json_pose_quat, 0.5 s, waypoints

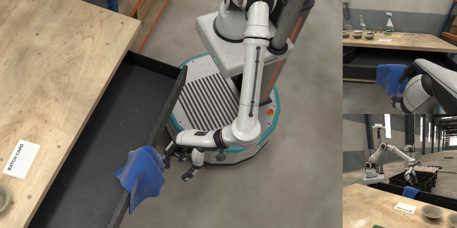R 542 503 879, 44 26 -86, 51 -86 0, 29, tips 21 31 177, 22 102 178, 9 62 105, -14 57 93, -30 55 85. Camera 853 975 2239, -24 -43 -87, -92 40 6
{"arm": {"position": [0.542, 0.503, 0.879], "rotation": [0.069, -0.930, -0.255, -0.256], "gripper": 0.029, "thumb": [0.021, 0.031, 0.177], "index": [0.022, 0.102, 0.178], "middle": [0.009, 0.062, 0.105], "ring": [-0.014, 0.057, 0.093], "little": [-0.030, 0.055, 0.085]}}

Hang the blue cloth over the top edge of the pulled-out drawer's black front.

{"arm": {"position": [0.512, 0.462, 0.976], "rotation": [0.064, -0.933, -0.254, -0.246], "gripper": 0.035, "thumb": [0.021, 0.028, 0.177], "index": [0.022, 0.105, 0.178], "little": [-0.029, 0.055, 0.085]}}
